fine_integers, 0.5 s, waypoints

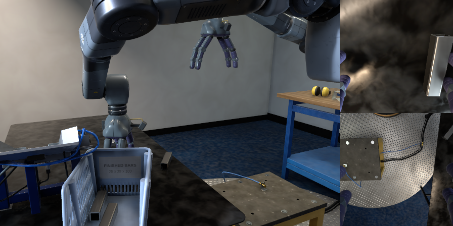R 563 90 1142, 0 0 -100, 0 100 0, 151, tips 22 -87 176, 22 87 176, -22 87 176, -22 -87 176. L 477 510 824, 0 0 -100, -87 50 0, 151, tips 22 88 176, 22 -88 176, -22 -88 176, -22 88 176. Camera -373 718 1210, 88 -41 -23, -42 -91 0
56296,8954,114185,11,31416,-10,15130,2211,-8742,17600,2211,8720,17607,-2211,8720,17607,-2211,-8721,17606,47675,51034,82418,15721,-27189,-39,15130,2211,8783,17580,2211,-8776,17574,-2211,-8756,17614,-2211,8810,17561

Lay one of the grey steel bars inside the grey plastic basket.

56285,8951,114183,10,31417,-5,15130,2211,-8739,17601,2211,8718,17607,-2211,8718,17607,-2211,-8718,17607,45156,52089,82755,15834,-27387,-149,12971,2211,7414,17615,2211,-7323,17608,-2211,-7427,17646,-2211,7341,17601
